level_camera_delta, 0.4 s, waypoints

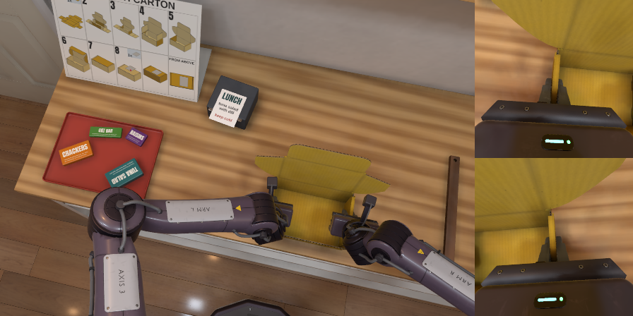R 294 1099 206, 11 87 49, 98 0 -21, 9. L 89 1098 247, 11 86 49, 98 -1 -21, 10. Base. Camera 2023, 0 95 32, 100 0 0

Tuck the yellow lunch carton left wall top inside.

R499501500500500500498 L502512499500500501499 B499500500
